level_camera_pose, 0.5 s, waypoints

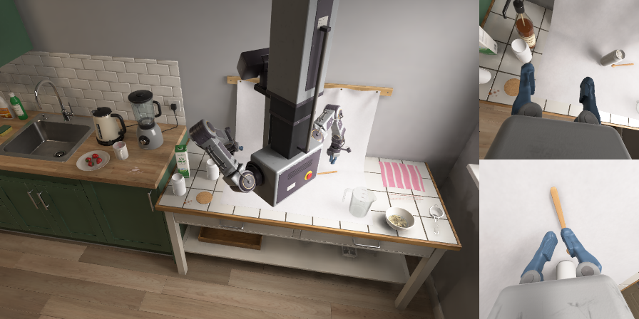R 586 1337 1567, -1 100 -1, 17 -1 -99, 7. L -37 1053 1347, 10 67 74, 99 0 -13, 72. Base. Camera 2236, 0 64 76, 100 0 0
R647834642499600499517499401007 L491763587510567574599500487072 B500500500

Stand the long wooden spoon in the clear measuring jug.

R647842642500600500516500401009
